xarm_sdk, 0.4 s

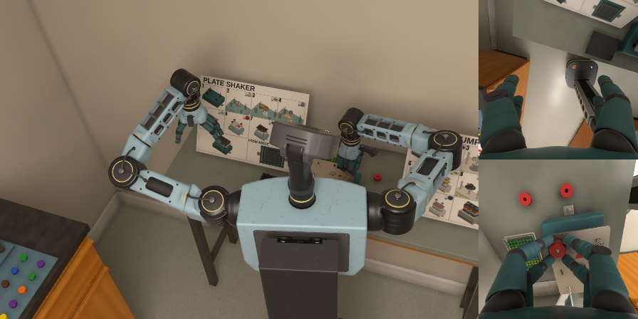R 464 -125 103, 0 0 -100, -91 42 0, 12, tips 19 -14 131, 19 14 132, -19 13 131, -19 -14 131. L 379 347 345, 0 0 -100, 0 -100 0, 112, tips 19 66 131, 19 -66 131, -19 -66 131, -19 66 131. Base. Camera -830 -96 1638, 64 17 -75, 12 -98 -12
right.set_servo_cartesian([464.2, -125.5, 103.0, -180.0, 0.0, -114.5])
right.set_gripper_position(89)
right.move_thumb(18.6, -13.9, 131.1)
right.move_index(18.6, 14.0, 131.5)
right.move_middle(-18.6, 13.5, 131.2)
right.move_ring(-18.6, -13.7, 131.0)
left.set_servo_cartesian([378.8, 346.9, 344.6, 180.0, 0.1, 0.0])
left.set_gripper_position(850)
left.move_thumb(18.6, 66.1, 131.0)
left.move_index(18.6, -66.1, 131.0)
left.move_middle(-18.6, -66.1, 131.0)
left.move_ring(-18.6, 66.1, 131.0)
base.move(0.0, 0.0, 0.0)

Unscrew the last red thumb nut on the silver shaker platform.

right.set_servo_cartesian([464.8, -125.7, 102.6, -179.9, -0.1, -174.8])
right.set_gripper_position(90)
right.move_thumb(18.7, -14.8, 131.6)
right.move_index(18.6, 14.1, 131.1)
right.move_middle(-18.6, 13.3, 130.7)
right.move_ring(-18.6, -14.0, 131.1)
left.set_servo_cartesian([379.0, 347.0, 344.6, 180.0, 0.1, 0.0])
